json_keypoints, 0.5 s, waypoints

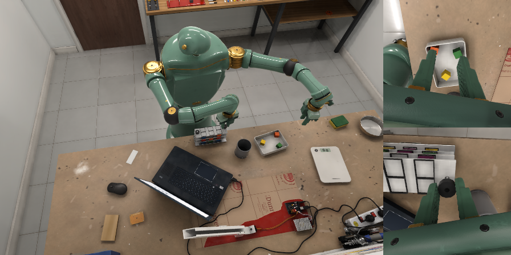R 434 91 902, 0 -1 -100, -18 98 -1, 23. L 553 483 980, 0 0 -100, 95 -30 0, 31. Base. Camera 1082 -277 2036, -51 13 -85, 25 97 0
{"right": {"points": [434.3, 91.3, 1022.3, 438.3, 69.2, 902.4, 430.6, 112.0, 902.2]}, "left": {"points": [553.1, 483.6, 1100.2, 577.1, 475.9, 980.1, 528.7, 491.0, 980.2]}, "base": [0.0, 0.0, 0.000]}

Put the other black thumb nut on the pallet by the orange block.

{"right": {"points": [435.1, 90.3, 1012.5, 436.8, 79.1, 892.5, 433.1, 99.8, 892.4]}, "left": {"points": [553.0, 483.6, 1100.2, 577.1, 476.0, 980.2, 528.6, 491.1, 980.2]}}
